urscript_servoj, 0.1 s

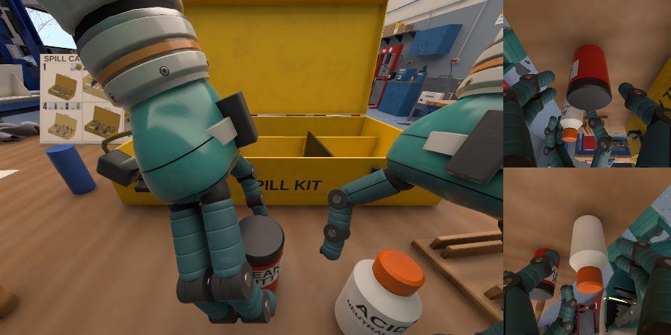R joints 54 57 -49 133 88 -84 -130, 269 -105 911, -18 32 -93, -87 -50 0, 69, tips 0 -44 145, 12 43 147, -12 43 147. L joints 85 48 -79 126 -97 61 88, 305 -4 917, -5 -37 -93, 99 -12 0, 77, tips 0 48 145, 12 -46 146, -12 -46 146. Torso joints 485. Base. Head 0 30. Camera 199 0 1066, 87 0 -50, 0 -100 0
servoj([0.9375, 1.0034, -0.8544, 2.3221, 1.5431, -1.4665, -2.2674]) # right
rq_move(115) # right
set_thumb([0.000, -0.044, 0.145]) # right
set_index([0.012, 0.043, 0.147]) # right
set_middle([-0.012, 0.043, 0.147]) # right
servoj([1.4767, 0.8432, -1.3864, 2.2031, -1.7009, 1.0571, 1.5428]) # left
rq_move(99) # left
set_thumb([0.000, 0.048, 0.145]) # left
set_index([0.012, -0.046, 0.146]) # left
set_middle([-0.012, -0.046, 0.146]) # left
set_torso([0.485])
set_base([0.000, 0.000, 0.0000])
set_head([-0.0005, 0.5227])

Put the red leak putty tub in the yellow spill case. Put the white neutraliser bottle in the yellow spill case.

rq_move(126) # right
set_thumb([0.000, -0.040, 0.145]) # right
set_index([0.012, 0.039, 0.147]) # right
set_middle([-0.012, 0.039, 0.147]) # right
servoj([1.4768, 0.8433, -1.3863, 2.2023, -1.7005, 1.0570, 1.5417]) # left
rq_move(112) # left
set_thumb([0.000, 0.043, 0.145]) # left
set_index([0.012, -0.041, 0.146]) # left
set_middle([-0.012, -0.042, 0.146]) # left
